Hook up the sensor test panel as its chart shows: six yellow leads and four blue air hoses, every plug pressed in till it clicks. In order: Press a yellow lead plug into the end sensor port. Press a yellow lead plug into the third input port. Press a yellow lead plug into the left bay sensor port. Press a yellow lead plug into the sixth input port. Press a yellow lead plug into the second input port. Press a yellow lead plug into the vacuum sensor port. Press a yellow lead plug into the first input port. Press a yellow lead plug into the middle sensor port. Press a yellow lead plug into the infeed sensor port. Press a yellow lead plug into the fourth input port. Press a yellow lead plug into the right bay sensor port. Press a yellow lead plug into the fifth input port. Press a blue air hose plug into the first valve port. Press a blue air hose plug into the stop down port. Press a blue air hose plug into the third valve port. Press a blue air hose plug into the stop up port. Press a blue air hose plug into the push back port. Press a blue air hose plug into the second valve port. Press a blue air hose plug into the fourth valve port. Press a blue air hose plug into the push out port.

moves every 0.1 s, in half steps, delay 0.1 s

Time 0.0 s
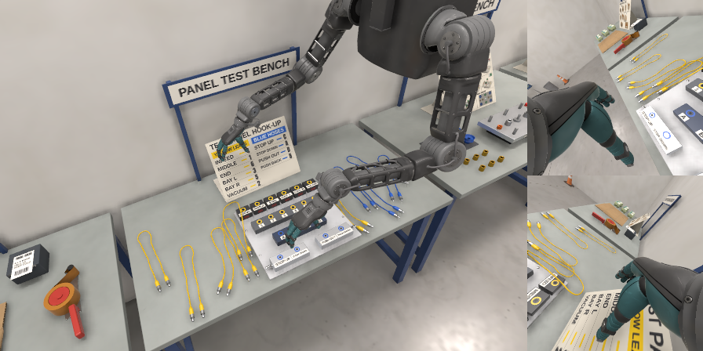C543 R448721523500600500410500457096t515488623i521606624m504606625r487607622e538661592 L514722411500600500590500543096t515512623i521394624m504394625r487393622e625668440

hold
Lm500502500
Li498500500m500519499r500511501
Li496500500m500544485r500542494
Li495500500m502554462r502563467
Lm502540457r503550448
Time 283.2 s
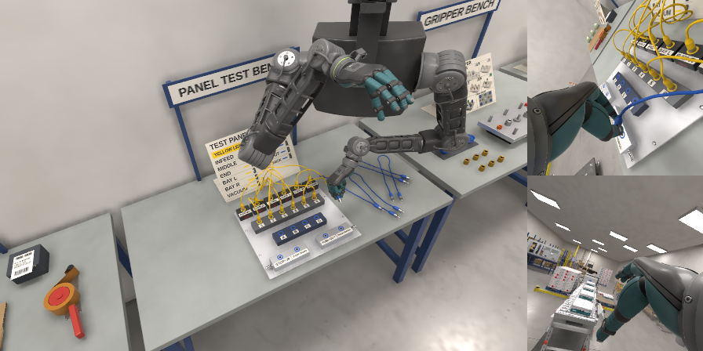C543 R560597396546565439511428432096t515488623i521606624m504606625r487607622e481658445 L554744470510596475592500539003t515467624i516443625m507455563r490457556e663695494

L433498468535498515500
L433500468534498516500t502482493i503517493
L433502471532498515500t503478492i504520492
L431502469532498515500t503475490i504523489
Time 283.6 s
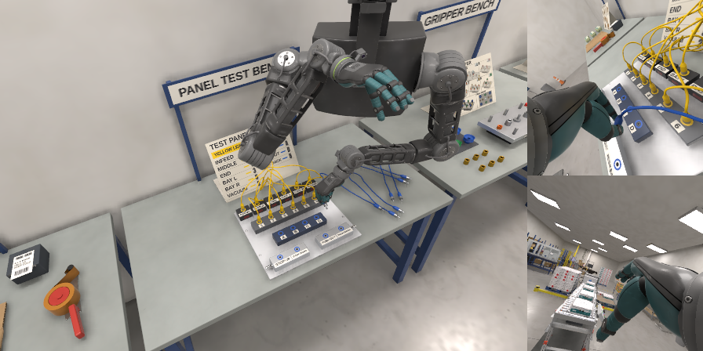C543 R560597396546565439511428432096t515488623i521606624m504606625r487607622e481658445 L538744464500600500592500540003t515466624i516443625m507455563r490457556e652700488

L430502468534498516500t504473488i502527486
L430500468534498516500t507471487i499530484
L427502468534500516500t511470486i503531483
L423502467534500516500
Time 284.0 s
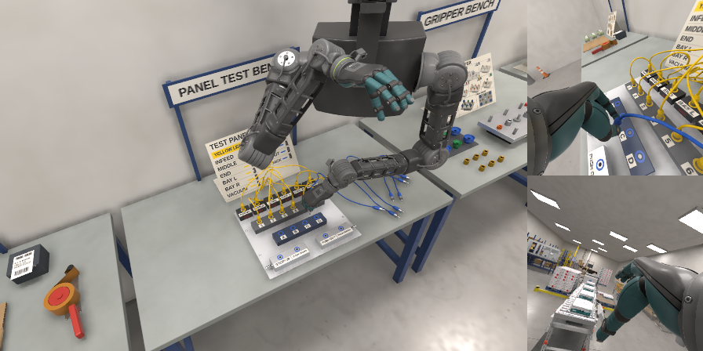C543 R560597396546565439511428432096t515488623i521606624m504606625r487607622e481658445 L523744458489596524591500541001t511465623i517443625m507455563r490457556e640703479

L421502466532498515500t511469485i506530484
L417512465532498515500
L414528465532498515500e424486447
L428544469526498512500e437480435
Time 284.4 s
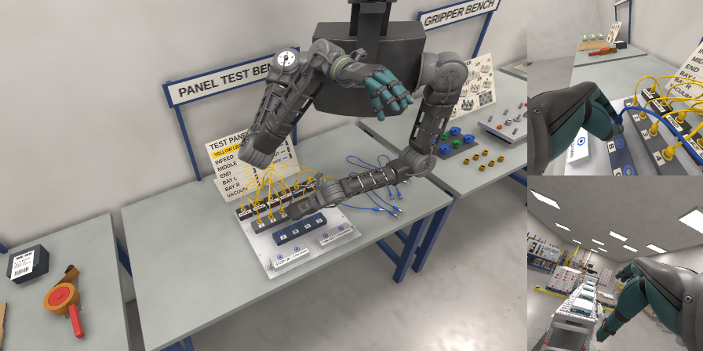C543 R560597396546565439511428432096t515488623i521606624m504606625r487607622e481658445 L505746452479586547591500542002t517466624i516443625m507455563r490457556e625702470

L449558477518498510500e452476437
L473562485509498505500t503469485e466480451
L487554491e476484466
L494536498e487490478
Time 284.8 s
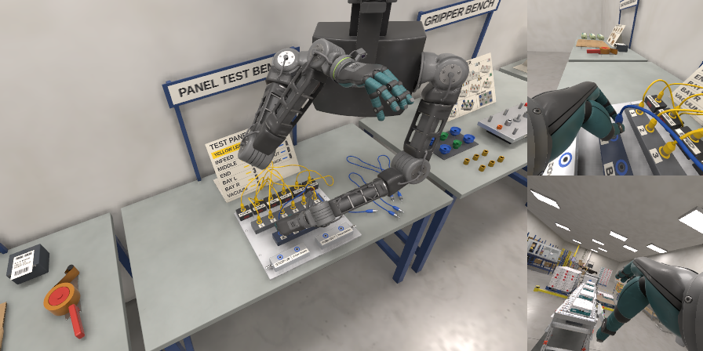C543 R560597396546565439511428432096t515488623i521606624m504606625r487607622e481658445 L494757448474578556591500542002t519465624i516443625m507455563r490457556e613697457

L498518499t501471487i506529485e495494485
L501508498500500500500t500474488i505526487e499498492
Lt499482493i503519492m500500499r500499499e501500496
Lt499486496i502514495
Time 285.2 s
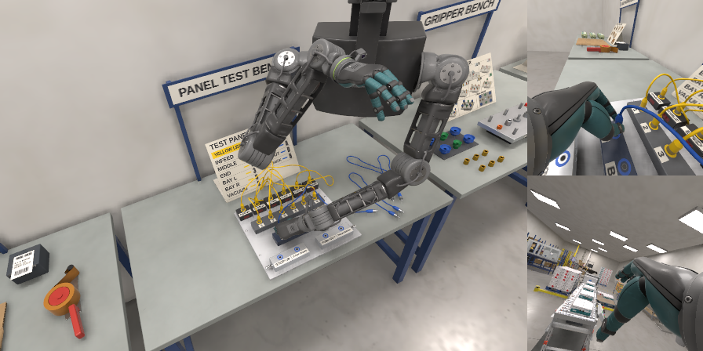C543 R560597396546565439512428432096t515488623i521606624m504606625r487607622e481658445 L494761447473578556591500543002t518466624i516443625m507455563r490457556e611696454

hold
Lt501485495r500500501
hold
hold
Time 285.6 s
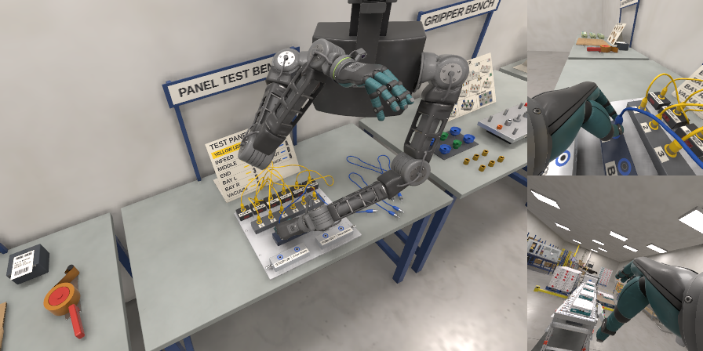C543 R560597396546565439512428432096t515488623i521606624m504606625r487607622e481658445 L494761447473578556590500543003t516466624i516442626m507455562r490456555e611696453

L503500497503500508500e507498492
L505502494505500515500e512498486
L505506494t501484494i503516493m500500501e506496487
L500508497t501485495i503515494e499496489
